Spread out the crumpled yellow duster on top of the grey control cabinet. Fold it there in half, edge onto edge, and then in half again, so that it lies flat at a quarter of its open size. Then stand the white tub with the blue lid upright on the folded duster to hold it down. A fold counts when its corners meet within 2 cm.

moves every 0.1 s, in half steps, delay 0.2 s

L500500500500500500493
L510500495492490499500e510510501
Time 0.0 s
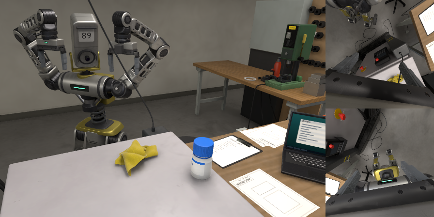C523 R378565522500600500405500533110e327532568 L460565508500600500594500467110e497544559

L527500490482476495479e523520506
L547502482469458494500
L566502475461442495483
L578502470462430503500
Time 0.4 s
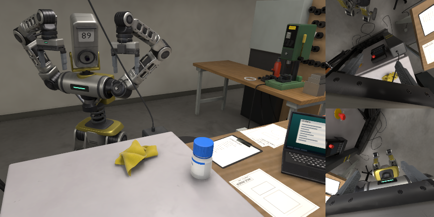C523 R378565522500600500405500533110e327532568 L466565505504599487599495485087e501548562

L585502465469424515483
L587504461478424524500e514524527
L583506457482424530483e508516519
L573510454482424530500
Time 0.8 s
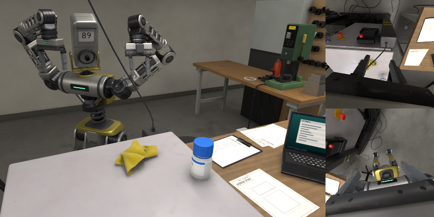C523 R378565522500600500406500533110e327532568 L483566498507595469592506539053e506554569

L564518449482424528500
L556524443482424528500e513514489
L545528438482424530500e514516479
L535536431485424533500
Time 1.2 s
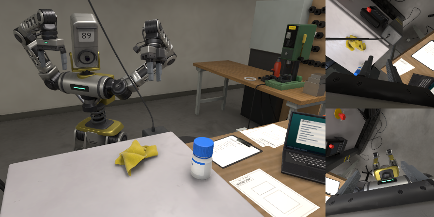C523 R378564522500600500405500533110e327532568 L498569487507592460553530579036e508557569

L524542426485426537500
L518544422485428539500
L512548421485428539500
L509550417485428539500
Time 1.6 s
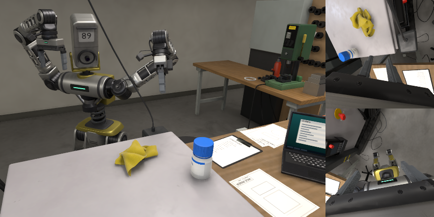C523 R378565522500600500405500533110e327532568 L504578472506589455494546589036e509557562

L507552415485428541500
L507550417489430539500
L508548421495432535500
L506544427500434528500
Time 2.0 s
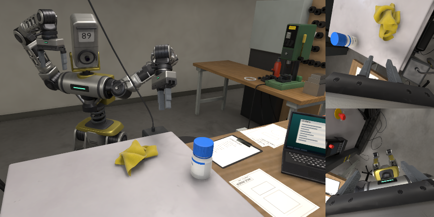C523 R378565522500600500405500533110e327532568 L506589454506586450438542566036e508556552

L505540433504438524500
L503534444503450518500
L502526456499462514500
L500516472497476508500
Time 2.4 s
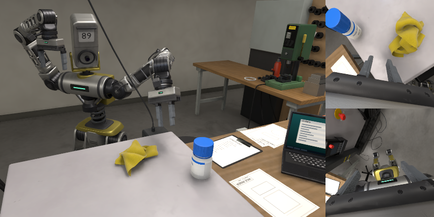C523 R378565522500600500405500533110e327532568 L507598440512589456409528531036e501553536

L499506488498490502500
hold
hold
L496500498498500502506
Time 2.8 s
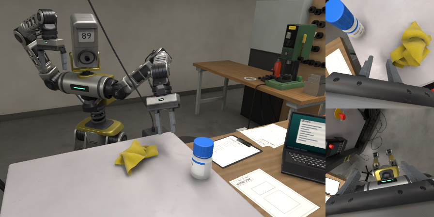C523 R378565522500600500405500533110e327532568 L507600436514589457405524520036e499553532

L481502486499498508500
L463508469499498514511
L442514449497496518500
L424516434491494519511
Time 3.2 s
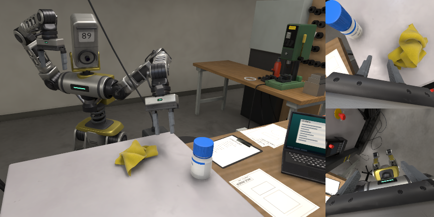C523 R378564522500600500405500533110e327532568 L503600433509589456404519519053e498554529

L416516429489494519500
L418514432486494521506
L433512445482496520500
L453508460479498516500
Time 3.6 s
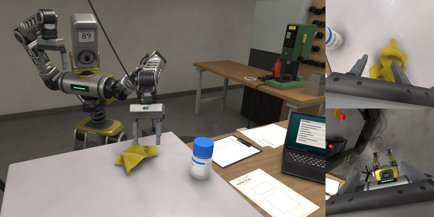C523 R378565522500600500405500533110e327532568 L486604419498587450401506514070e492555518

L474502478485498509500
hold
L498500500
hold
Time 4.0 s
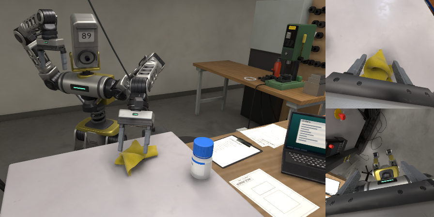C523 R378565522500600500405500533110e327532568 L480605413493581442401500512070e491556517

L500502498
L499516486
L498534472500500500497
L497544464
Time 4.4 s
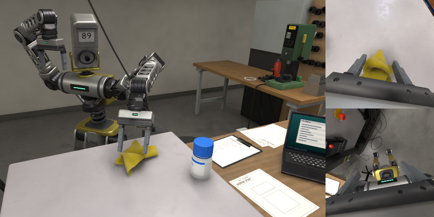C523 R378564522500600500405500533110e327532568 L480606412493581442401500512070e491557516

L495546462
L495544464
L496538470
L499522482
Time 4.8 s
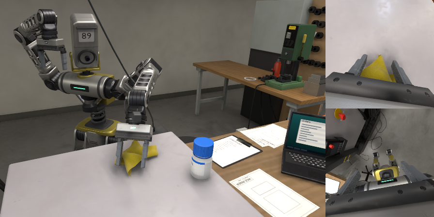C523 R378565522500600500405500533110e327532568 L479616404493581442401500512067e488562508

L499512492
L500512494500500500460
L500512494500500500460
L502512494500500500460
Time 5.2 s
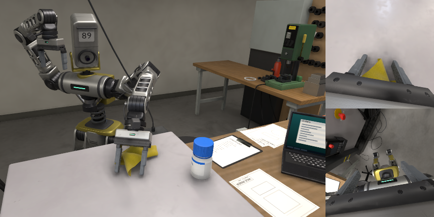C523 R378564522500600500405500533110e327532568 L478618403493581441401500512059e487564506

L496512496502500500470
hold
hold
L498508498
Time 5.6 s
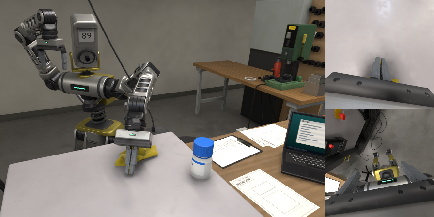C523 R378564522500600500405500533110e327532568 L479618402493581441401500512002e487564506

L498500498
L498486498500502502500
L500466498499504508500
L500452500499504514500
L500450502499504516500
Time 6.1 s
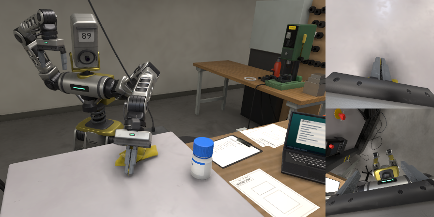C523 R378565522500600500405500533110e327532568 L478616402491581442401499513002e487564506

L500462500499504512500
L500482500
hold
L500500500
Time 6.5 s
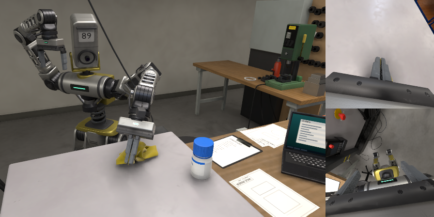C523 R378565522500600500405500533110e327532568 L479606402482579441402489516002e488565506

hold
hold
L500478500500498494500
L500454502497496488500
L500426504493494487500
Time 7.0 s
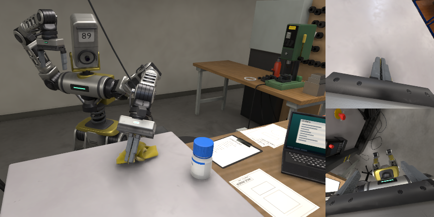C523 R378565522500600500405500533110e327532568 L479606402482579441402490516002e487564506

L500410504487494487500
L502400504483496493500
L502398502480498498500
L502396500474498496500
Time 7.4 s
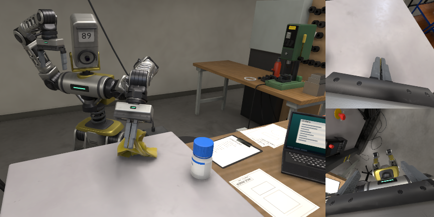C523 R378565522500600500405500533110e327532568 L479589403492576435401500513002e484556510

L502396498469496492500
L504396496465494491500
L504398494463496493500e508484523
L503398492474498496500e496492504
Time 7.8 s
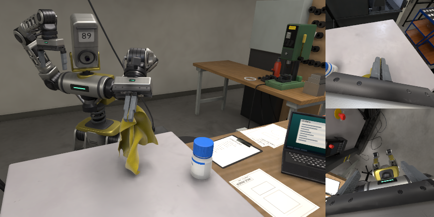C523 R378565522500600500405500533110e327532568 L479567402496561421401506510002e484550517

L503404490484498497500e475494484
L501422490488498497500
L499444492490498497500
L502470496
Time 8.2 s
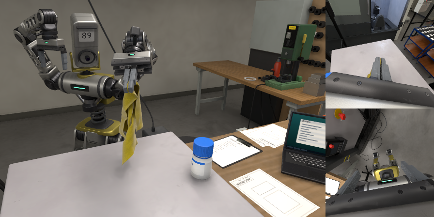C523 R378565522500600500405500533110e327532568 L480546401499547412401510506002e480548515

hold
L500500498498500500500
L500500500
hold
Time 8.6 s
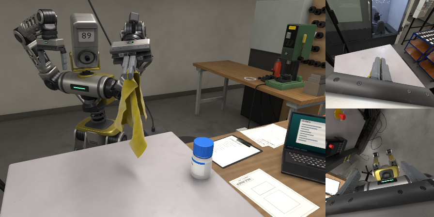C523 R378565522500600500405500533110e327532568 L480540400500544410401511505002e479548514

hold
hold
hold
hold
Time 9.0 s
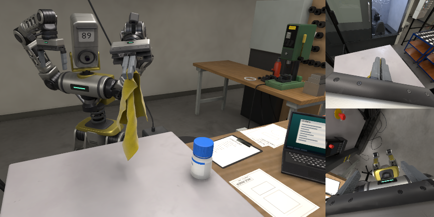C523 R378565522500600500405500533110e327532568 L480540400500543410401511505002e479548515

hold
hold
hold
hold
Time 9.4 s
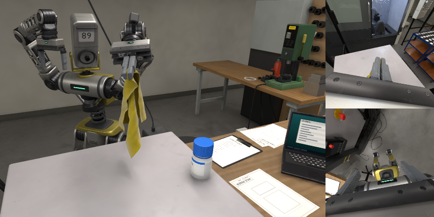C523 R378565522500600500405500533110e327532568 L480540400500543410401511505002e479548515

hold
hold
hold
hold
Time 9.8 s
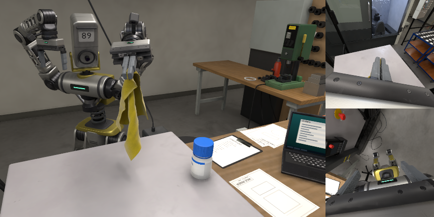C523 R378565522500600500405500533110e327532568 L480540400500543410401511505002e479548515

hold
hold
hold
hold
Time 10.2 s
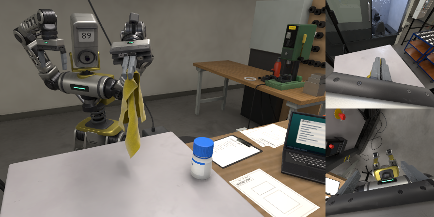C523 R378565522500600500405500533110e327532568 L480540400500543410401511505002e479548515

hold
hold
hold
hold
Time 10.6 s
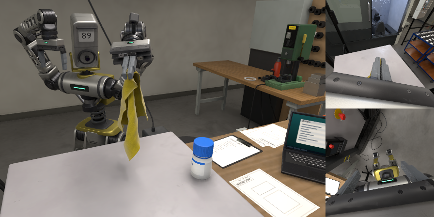C523 R378565522500600500405500533110e327532568 L480540400500543410401511505002e479548515

hold
hold
hold
hold
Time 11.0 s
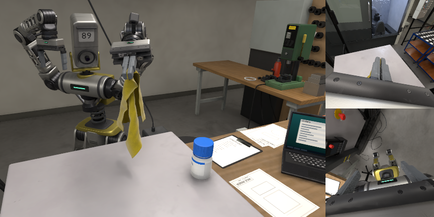C523 R378565522500600500405500533110e327532568 L480540400500543410401511505002e479548515

hold
hold
hold
hold
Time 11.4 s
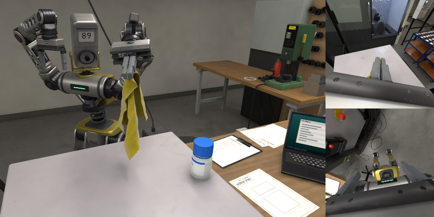C523 R378565522500600500405500533110e327532568 L480540400500543410401511505002e479548515

hold
hold
hold
hold
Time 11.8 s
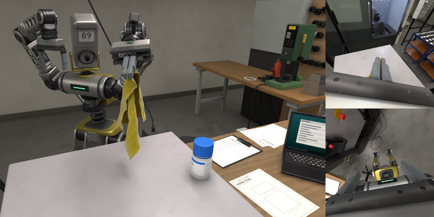C523 R378565522500600500405500533110e327532568 L480540400500543410401511505002e479548515

hold
hold
hold
hold
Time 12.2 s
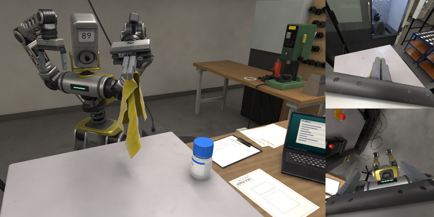C523 R378565522500600500405500533110e327532568 L480540400500543410401511505002e479548515

hold
hold
hold
hold
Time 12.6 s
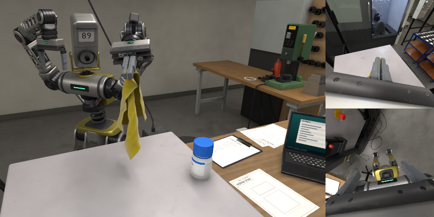C523 R378565522500600500405500533110e327532568 L480540400500543410401511505002e479548515

hold
hold
hold
hold
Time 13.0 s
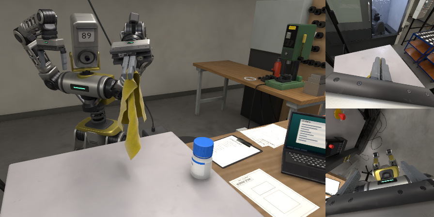C523 R378565522500600500405500533110e327532568 L480540400500543410401511505002e479548515

hold
hold
hold
hold
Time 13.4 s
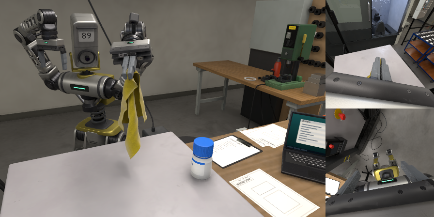C523 R378565522500600500405500533110e327532568 L480540400500543410401511505002e479548515

hold
hold
hold
hold
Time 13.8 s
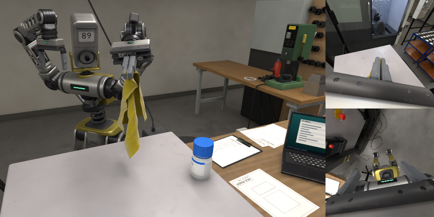C523 R378565522500600500405500533110e327532568 L480540400500543410401511505002e479548515

hold
hold
hold
hold
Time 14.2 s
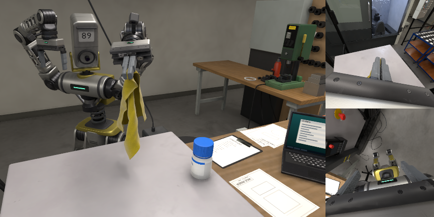C523 R378565522500600500405500533110e327532568 L480540400500543410401511505002e479548515

hold
hold
hold
hold
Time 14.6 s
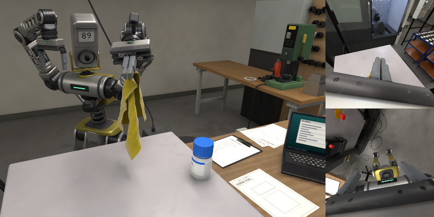C523 R378565522500600500405500533110e327532568 L480540400500543410401511505002e479548515

hold
hold
hold
hold
hold
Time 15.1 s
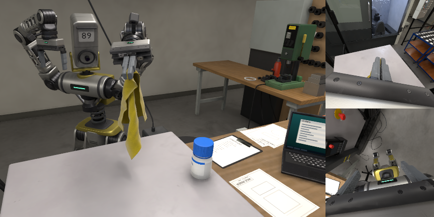C523 R378565522500600500405500533110e327532568 L480540400500543410401511505002e479548515

hold
hold
hold
hold
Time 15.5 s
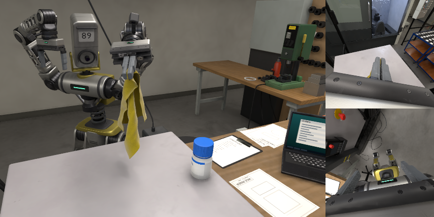C523 R378565522500600500405500533110e327532568 L480540400500543410401511505002e479548515

L499516486500496494500
L498532472501494490500e492512481
L497544464501496492500e492520473
L499548468502496496500e496518480
L508554501506500496500e523504512
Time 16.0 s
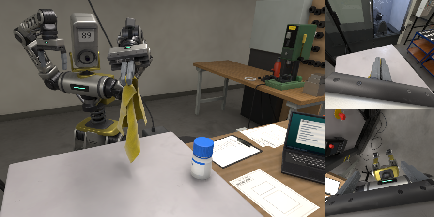C523 R378565522500600500405500533110e327532568 L480546395505543410401516503002e478550511

L517560537508504495500
L525562560506504496500
L524566568504502494500
L522568570503502492500
